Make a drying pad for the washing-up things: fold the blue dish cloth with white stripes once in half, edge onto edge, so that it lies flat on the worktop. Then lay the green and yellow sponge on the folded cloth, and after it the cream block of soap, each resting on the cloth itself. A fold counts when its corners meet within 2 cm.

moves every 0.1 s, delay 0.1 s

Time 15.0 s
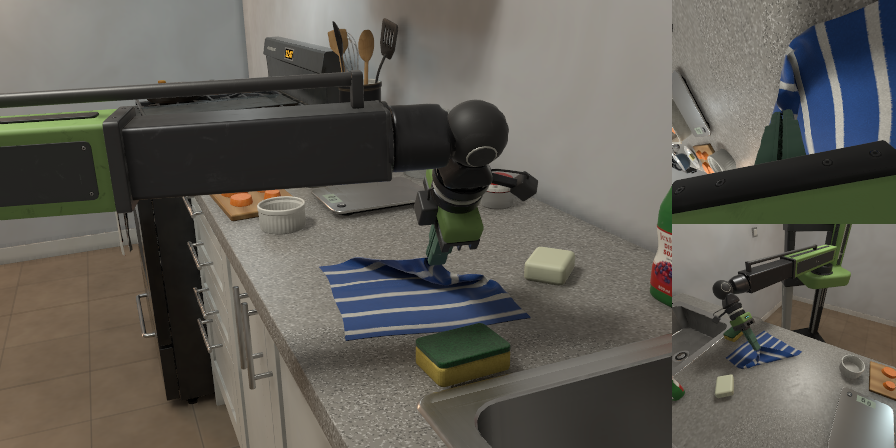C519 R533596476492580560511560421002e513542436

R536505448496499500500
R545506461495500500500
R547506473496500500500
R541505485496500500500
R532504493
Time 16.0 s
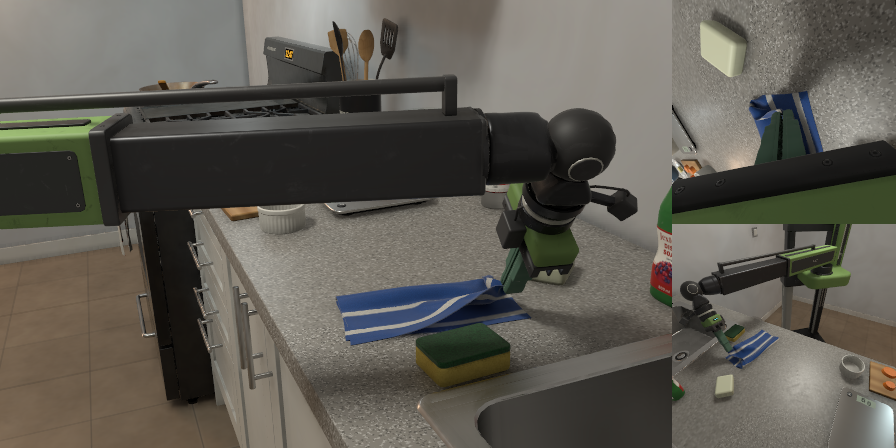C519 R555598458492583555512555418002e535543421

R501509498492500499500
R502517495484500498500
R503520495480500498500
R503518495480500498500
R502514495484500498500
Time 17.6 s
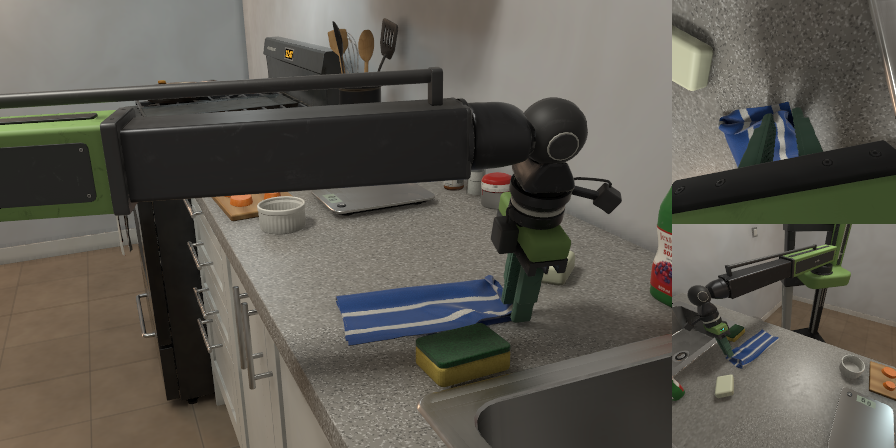C519 R556606456496596529514529405024e534542434

R500493500510500501500
R500485500518500502500
R500474500526500503500
R499464498531500502500
R498456497533500500500
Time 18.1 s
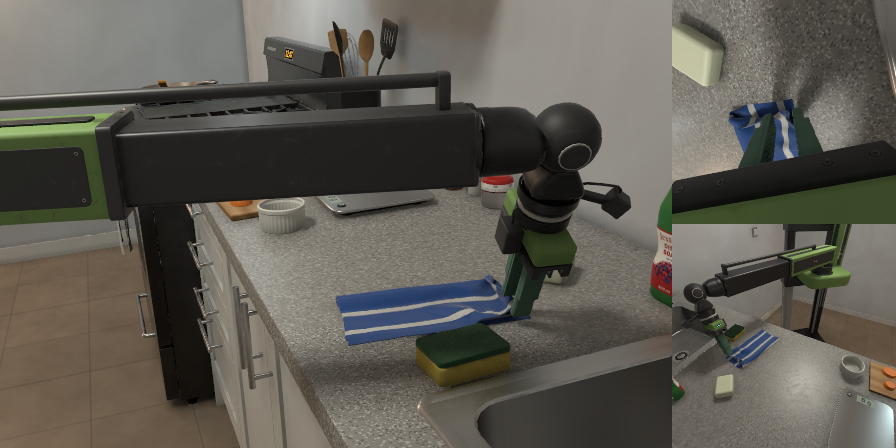C519 R556603456494590543513544411024e535542426

R493458491529501492540
R485468482520503481540
R477480475509505471540
R473489470499507466540
R471495468491508465540
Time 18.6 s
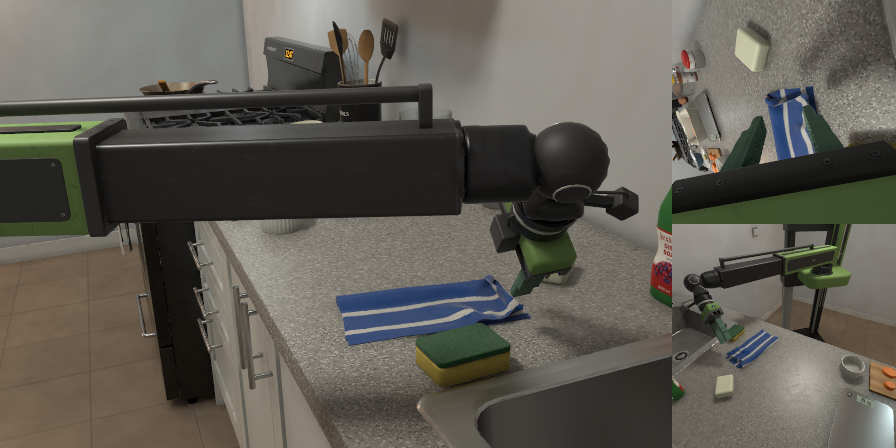C519 R552589451505570571520569430057e524542405

R471498467485509466528
R471499466480509468500
R471499467476509470500
R471500467473509473500
R471500467470509477500
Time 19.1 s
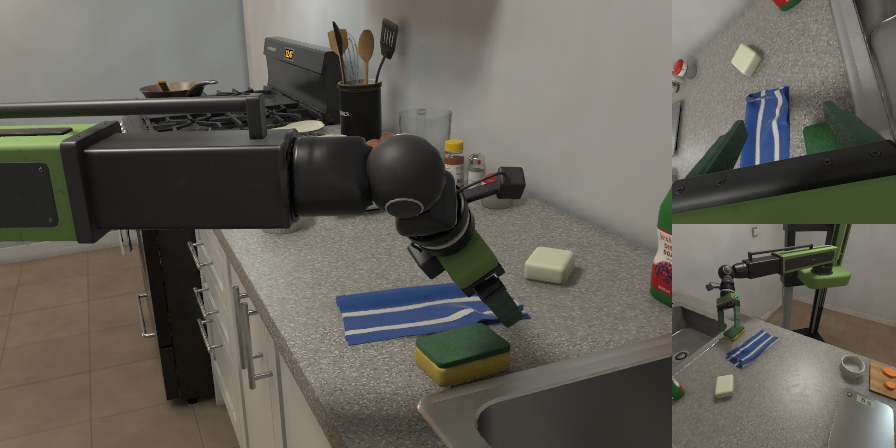C519 R541588437546569556539542418099e486542403

R474504471471507485500
R481512479475505496500
R489518487481503505500
R496521493488502510500
R499518497493501510500
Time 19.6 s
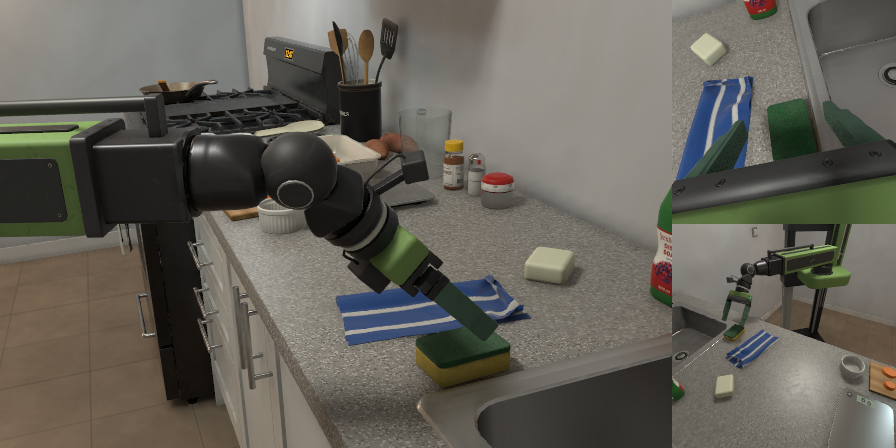C519 R533591427563573527536503407099e466542410

hold
R500506500
hold
hold
hold
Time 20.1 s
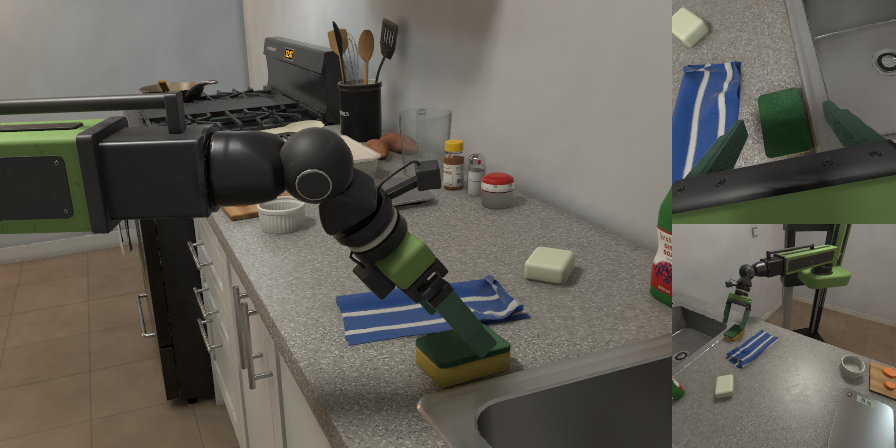C519 R532595426557579522535500407099e469542413

R501499513501502500470
R503498527501504499500
R507497543502507499500
R511498554502510499500
R516499561502511500500
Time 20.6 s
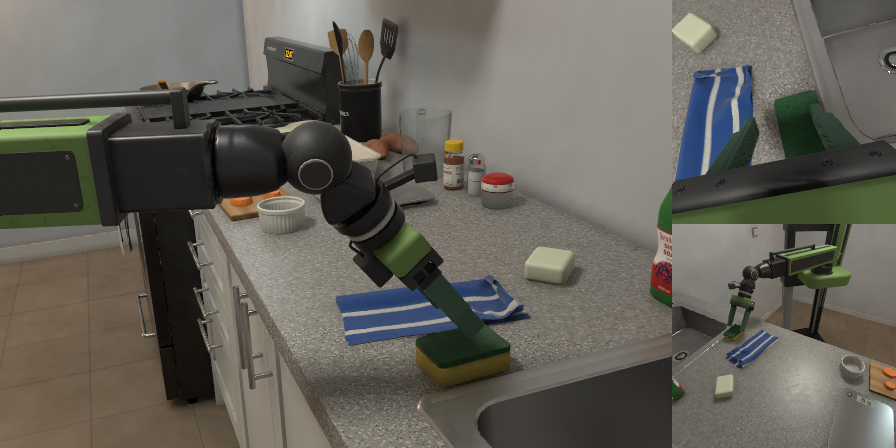C519 R533595435558579520531501405069e469542419

R519500564501511501500
R523503563499510502500
R527506559497508504500
R536514544497505510500
R543520528497503516500
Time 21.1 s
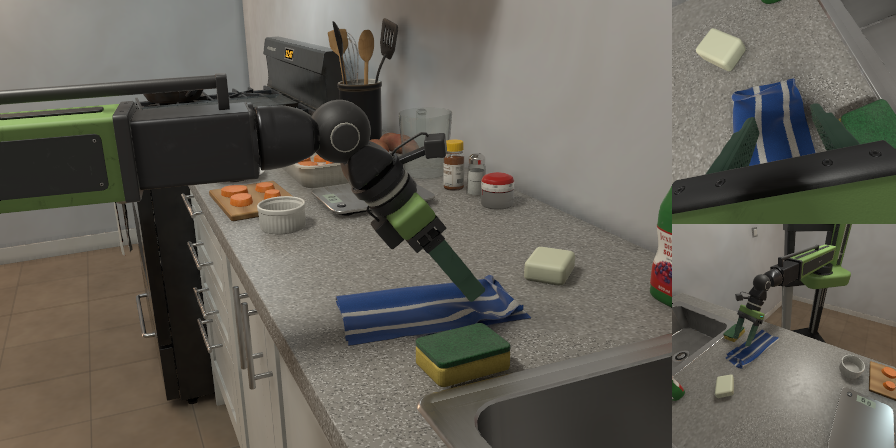C519 R541596459558581511517501401069e476542445

R539522514498501518500
R528520506498500517500
R518516503498500516500
R513513502498500515500
R511512501498500515500
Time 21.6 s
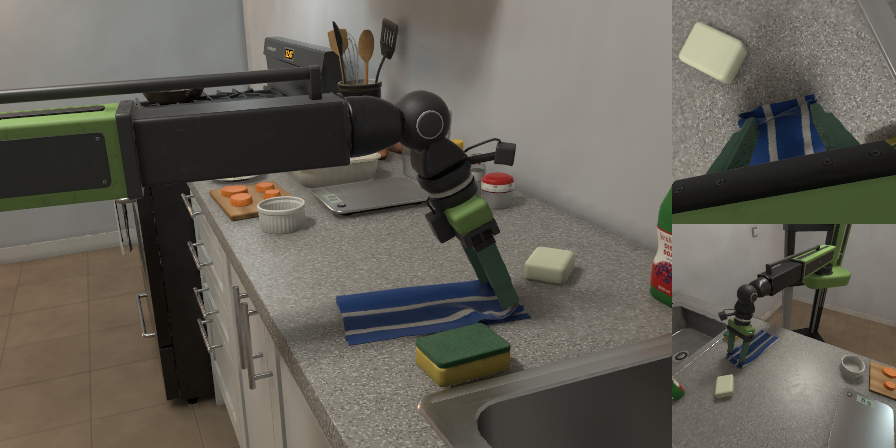C519 R553604465539592506515500401069e501542455

R510510501499500514500
R508508501499500512500
R507506501499500510500
R504504500499500507500
R502501500500500503500
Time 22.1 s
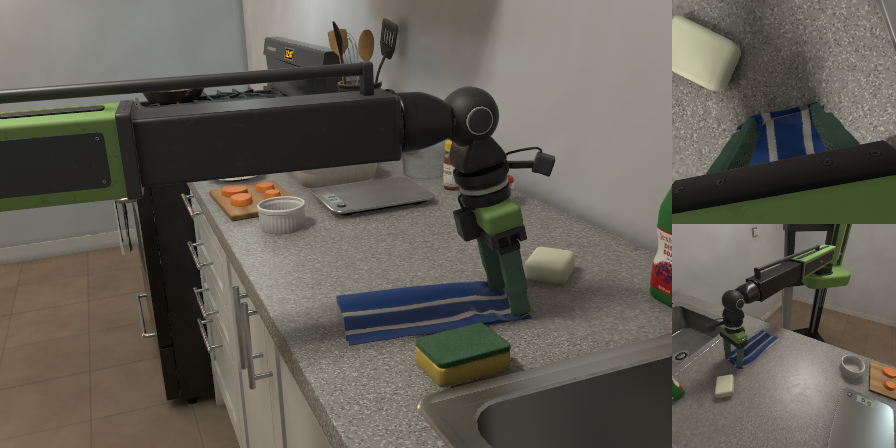C519 R557608466522597503515500401069e516542458

R501497500501500495500
R500492500501500488500
R500485500502500479500
R500477500503500473500
R500469500503500469500
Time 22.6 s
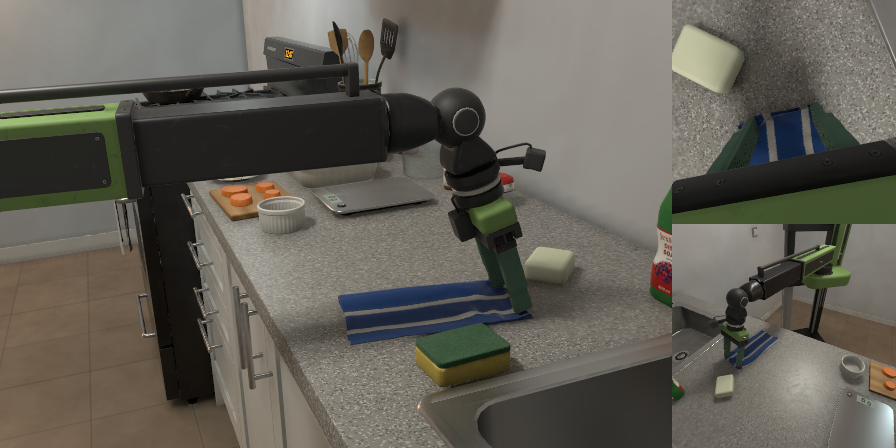C519 R557605465534594505515500401069e512542457

R498462498504500468530
R490459488504498470500
R480461474503495474500
R470470459502493481500
R463482448502492489500
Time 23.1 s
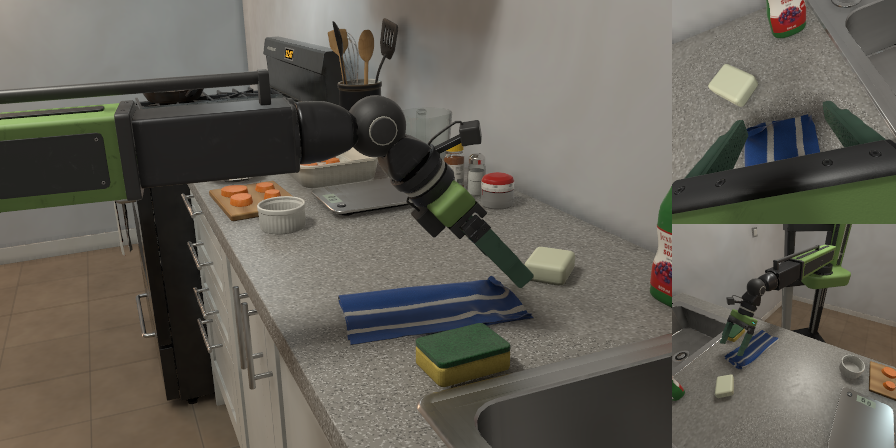C519 R554591461567573513518500402099e487542449

R459491442501491495500
R457496440500490498500
R456498439500490499500
R458501442500490501500
R467510455498493506500
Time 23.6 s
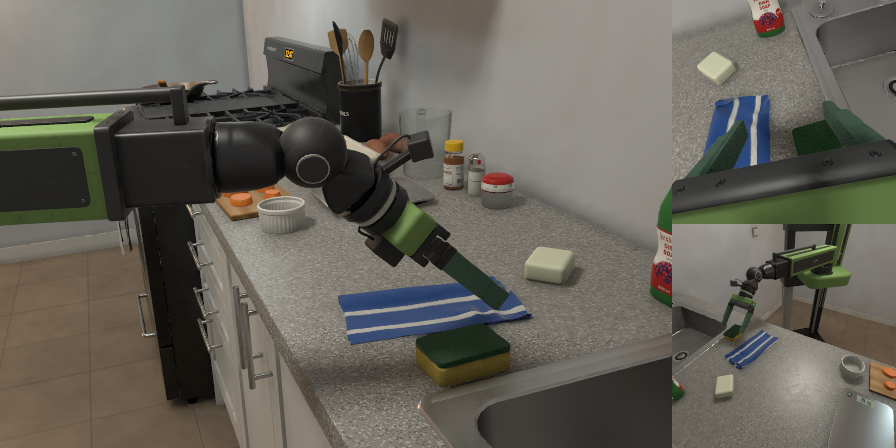C519 R538588437570568523531500405099e468542424

R479519471496495511500
R489522485495498513500
R496521494496499513500
R498514497497500509500
hold
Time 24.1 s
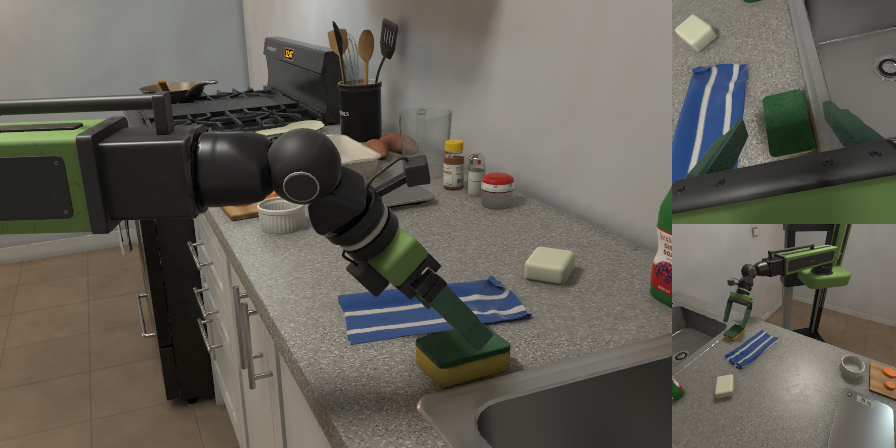C519 R531594427559577523536500407099e466542413

R500504500
hold
hold
hold
R501509501498500506500
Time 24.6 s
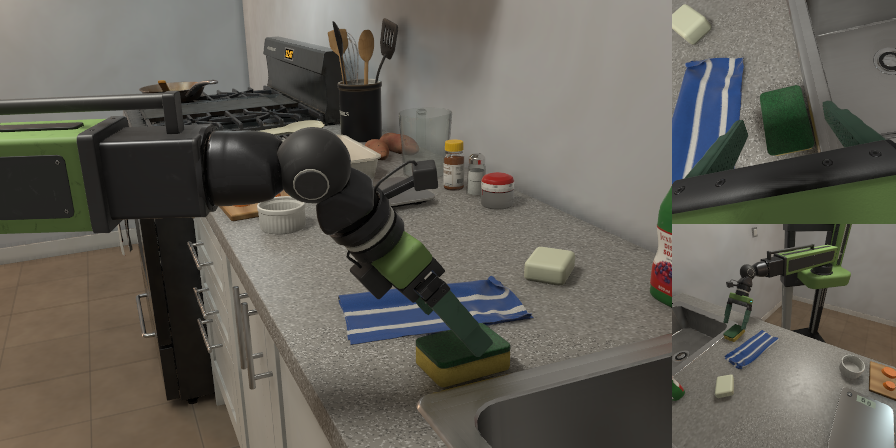C519 R531596427557580522536500407099e469542413

R502517501496500512500
R504522502494500517500
R504523501494500519500
R503520501494500518500
R503516501495500516484
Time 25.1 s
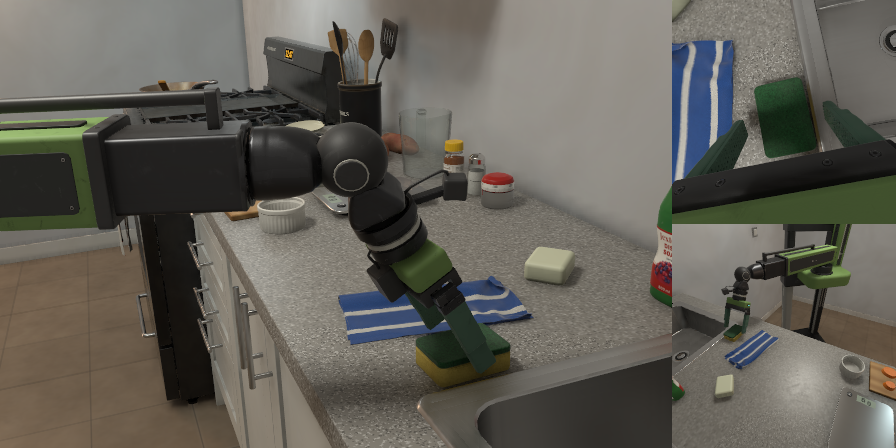C519 R532602427542589516536500407099e478542416

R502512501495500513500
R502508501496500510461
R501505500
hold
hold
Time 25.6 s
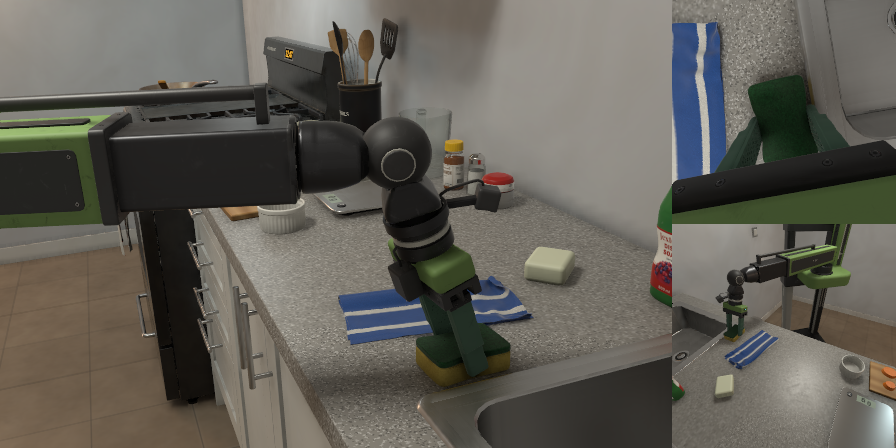C519 R533606427528595511536500407056e489542420

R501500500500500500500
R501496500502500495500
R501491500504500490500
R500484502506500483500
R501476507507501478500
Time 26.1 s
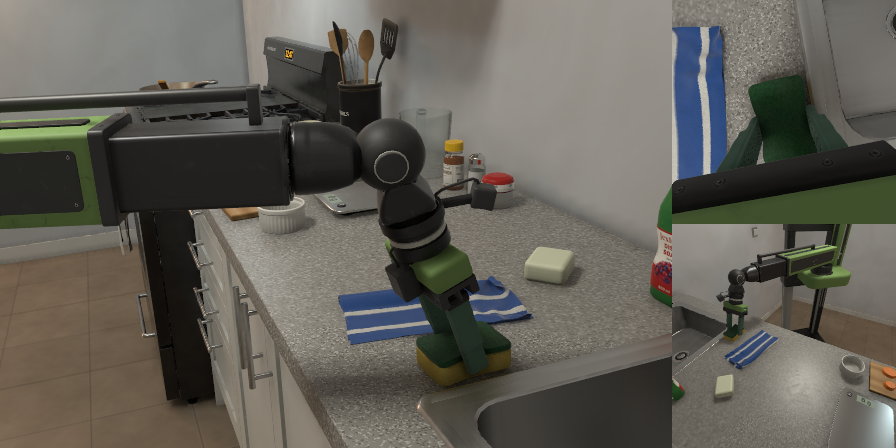C519 R533605427533593513536500407055e487542419

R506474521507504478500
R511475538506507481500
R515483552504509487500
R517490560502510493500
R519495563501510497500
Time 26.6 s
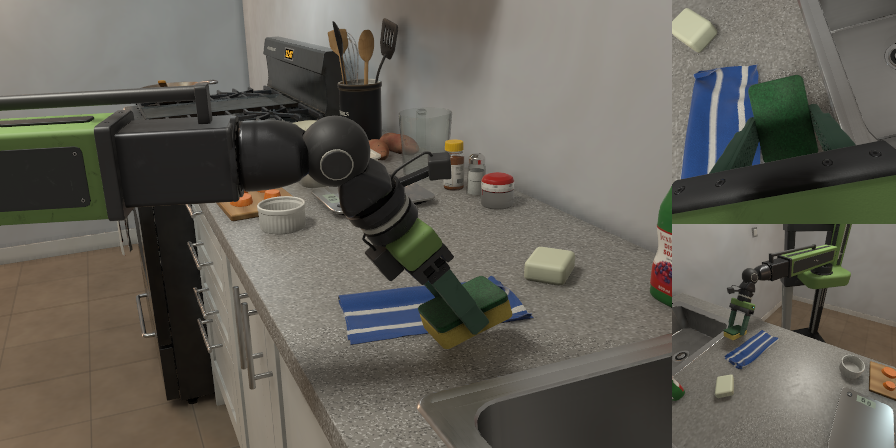C519 R536597439556581517529500404064e474542424

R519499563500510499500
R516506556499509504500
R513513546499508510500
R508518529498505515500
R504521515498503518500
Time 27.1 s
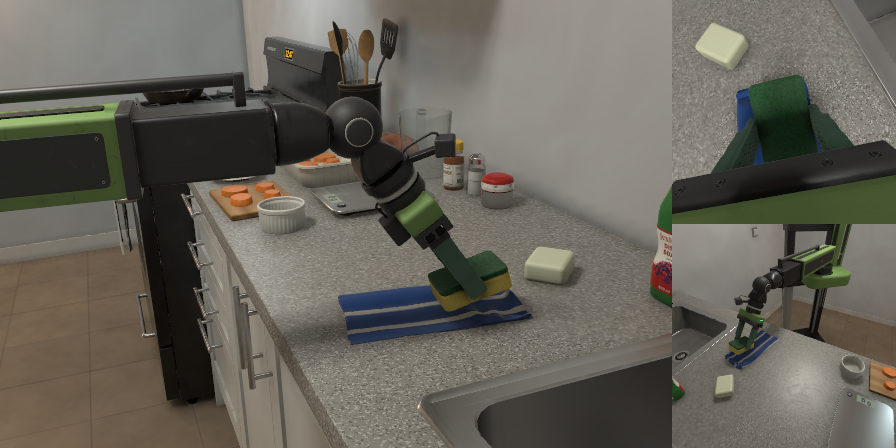C519 R542598462554584509517500401056e480542449

R501518506498501516500
R500514502499500514500
hold
hold
hold
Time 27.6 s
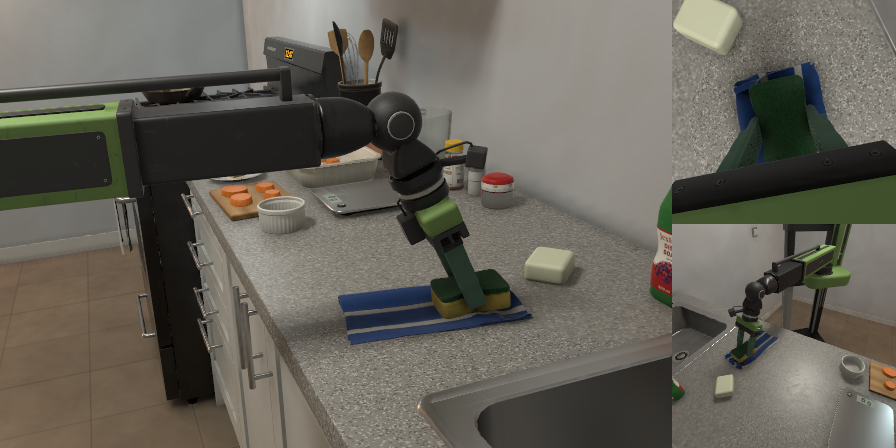C519 R542604464538592506515500401055e492542455

R500501500500500501500
hold
R500500500
R500500500500500500530
hold
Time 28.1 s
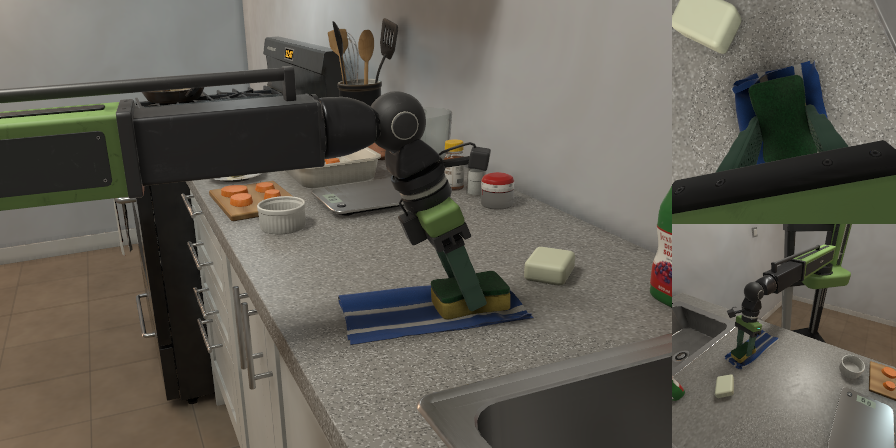C519 R542605464537593506515500401055e494542455

hold
hold
R500499500500500499500
R500494500501500494500
R500488500501500488500
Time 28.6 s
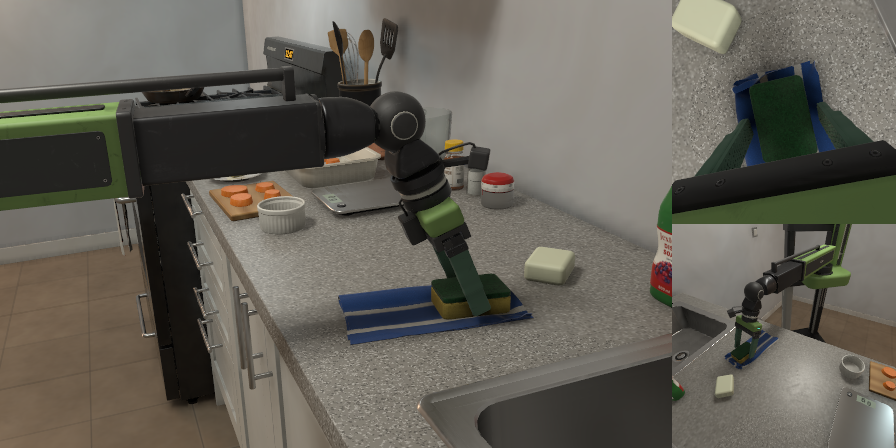C519 R542604464537593506515500401085e493542455

R500478501502500480500
R502469502503498475500
R515469509504489476500
R529474516504479482511
R543483523503470489500
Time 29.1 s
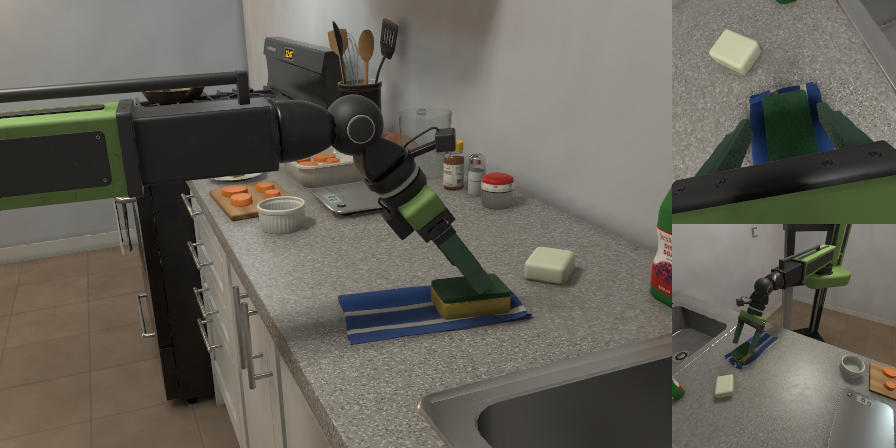C519 R544595466559579513521500402087e481542452

R552491528502465494500
R556495530501461497500
R557497532501460498500
R553498529501462499500
R546498526501467499500
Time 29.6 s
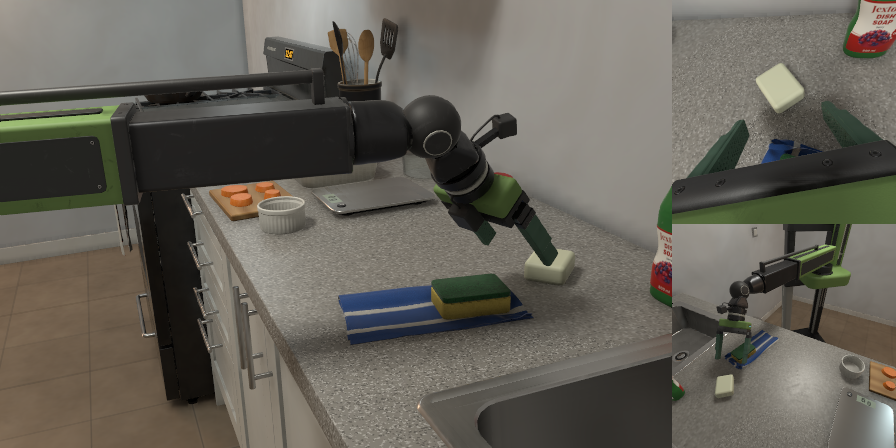C519 R564593478550575542564500424096e502542446

R537498521501473499500
R528499516501480500500
R517499510501487500500
hold
R503499502
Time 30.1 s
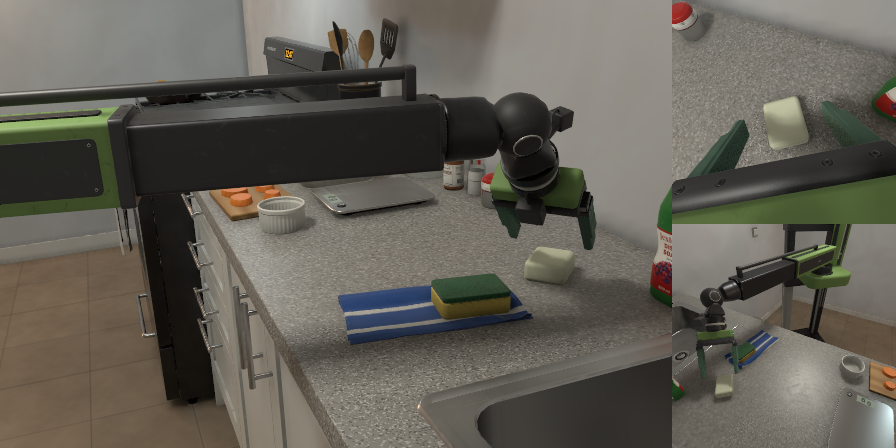C519 R576593485535575556585500447096e528542444

hold
hold
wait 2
R500504500e499504501
R500509500e499509501
R500512500e499511501
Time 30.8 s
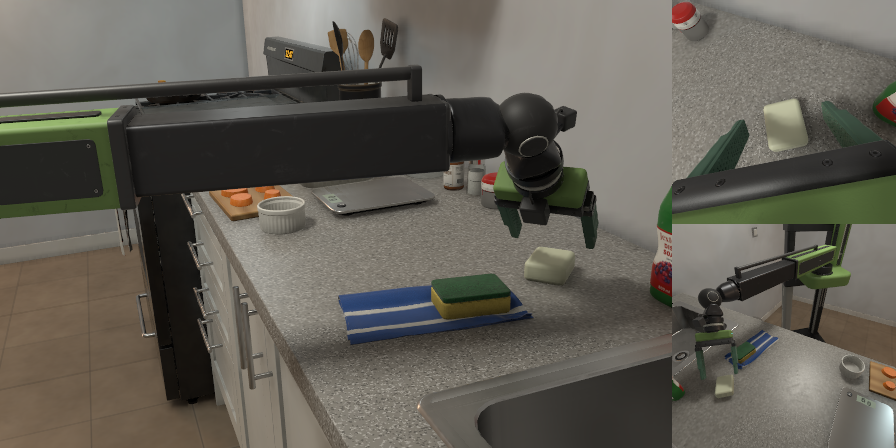C519 R577593486534575557586500448096e529542444

hold
hold
hold
hold
R501512503493500504500
R501522506487499508500
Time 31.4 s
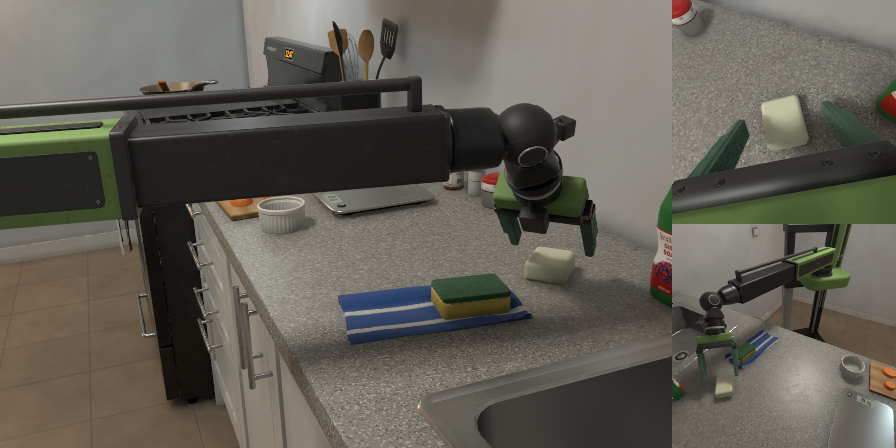C519 R577595486534575557586500448096e529545444

R502527508483499511500
R502525507483499511484
R501520506486500509500
R500514505489500507460
R500509503493500504460
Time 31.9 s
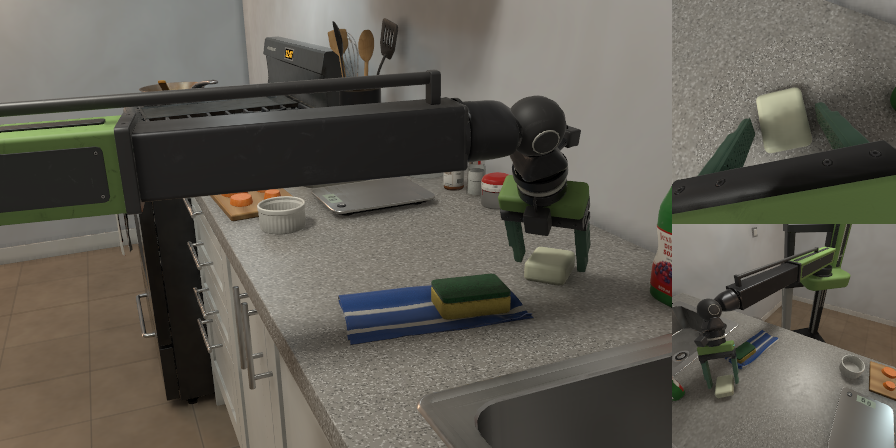C519 R577604488524587542586500449080e536545456

R500504501496500502460
R500503500498500501490
R500502500500500500490
R500496500504499497490
R500488501509499494500
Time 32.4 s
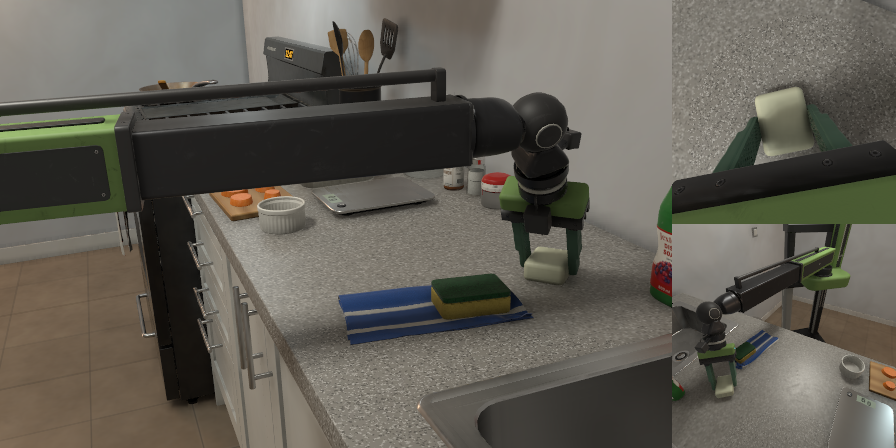C519 R577606489522590538586500449060e538545459

R501475501518499489500
R497462499524499485500
R487453494526497484500
R474451489526493484500
R456461482520488489500
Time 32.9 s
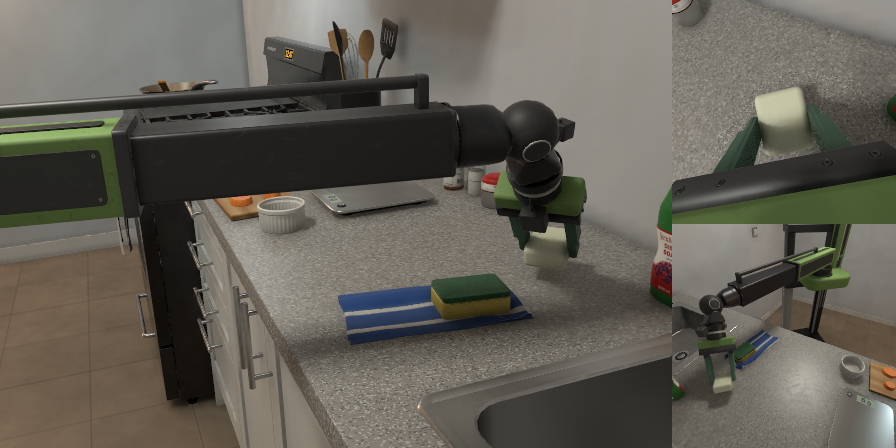C519 R576596489532576557587500451060e530546447

R440474476513483493500
R429487473506479497500
R424494471503477499500
R422498470501476500500
R421499470500476501500
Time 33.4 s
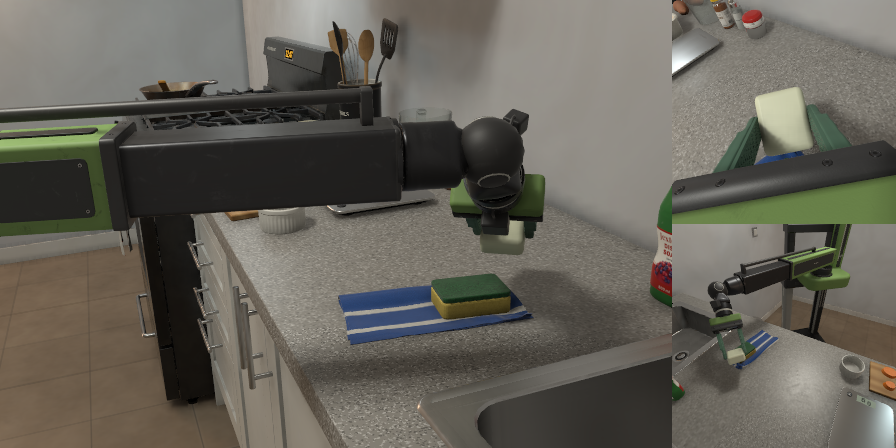C519 R554586479524561576596499471060e514545427

R420500469500476501500
R420500470500476501500
R424505471497477501500
R432513475492479501500
R452528482484485500500
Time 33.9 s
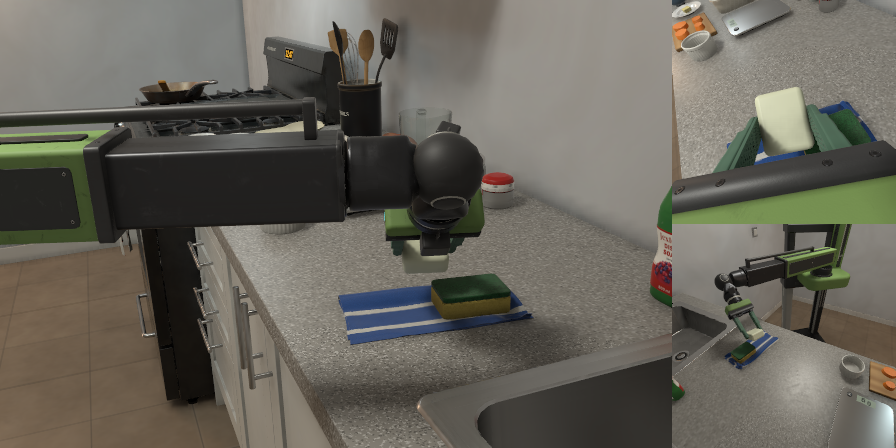C519 R524587465499561579600499502060e500545414

R473539489476491499500
R488542495472496498500
R496538498473498498500
R499529499478499498500
R500522499483500498522
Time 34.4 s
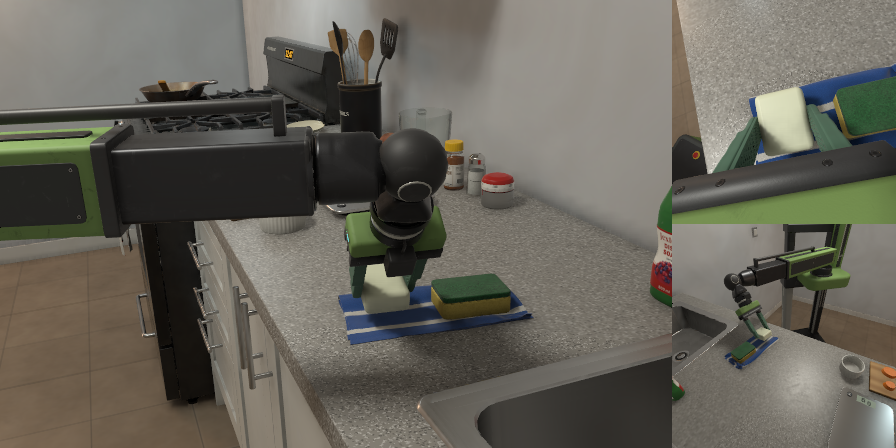C519 R512600460491581558599500515060e493545421

hold
R500507500494500499500
hold
hold
hold
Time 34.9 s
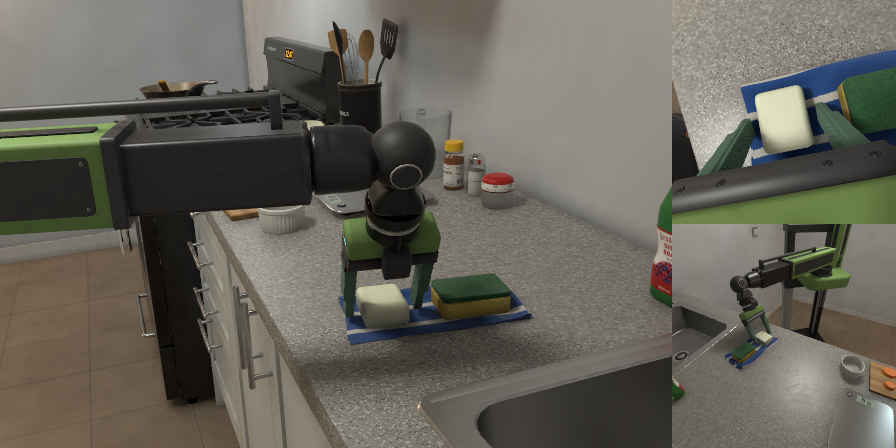C519 R512605460493589545599500515082e492545429

hold
R500498500
R500492500e500493499
R500483500e500484499
R500474500e500476498
R500466500e500472496
